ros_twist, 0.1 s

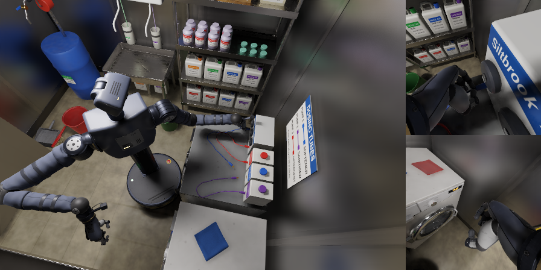R 437 -288 185, 9 23 -97, 93 -36 0, 17, tips 17 24 106, 17 69 107, 6 44 74, -10 40 66, -22 39 59. L 233 757 42, 47 19 -86, 74 -61 27, 0, tips 18 -38 106, 19 -56 108, 7 -43 71, -10 -40 64, -21 -40 57. Base. Camera 712 50 1303, -41 28 -87, 51 86 4

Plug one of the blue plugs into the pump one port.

right_twist: {linear: {x: 0.000, y: 0.000, z: 0.000}, angular: {x: 0.00, y: 0.00, z: 0.00}}
right_gripper: {position: 0.017}
right_thumb: {thumb_x: 0.000, thumb_y: 0.000, thumb_z: 0.000}
right_index: {index_x: 0.000, index_y: 0.000, index_z: 0.000}
right_middle: {middle_x: 0.000, middle_y: 0.000, middle_z: 0.000}
right_ring: {ring_x: 0.000, ring_y: 0.000, ring_z: 0.000}
right_little: {little_x: 0.000, little_y: 0.000, little_z: 0.000}
left_twist: {linear: {x: 0.009, y: 0.018, z: -0.002}, angular: {x: 0.00, y: 0.00, z: 0.00}}
left_gripper: {position: 0.000}
left_thumb: {thumb_x: 0.010, thumb_y: -0.002, thumb_z: 0.001}
left_index: {index_x: 0.000, index_y: 0.000, index_z: 0.000}
left_middle: {middle_x: 0.000, middle_y: 0.000, middle_z: 0.000}
left_ring: {ring_x: 0.000, ring_y: 0.000, ring_z: 0.000}
left_little: {little_x: -0.001, little_y: -0.010, little_z: -0.008}
cmd_vel: {linear: {x: 0.000, y: 0.000}, angular: {z: 0.00}}
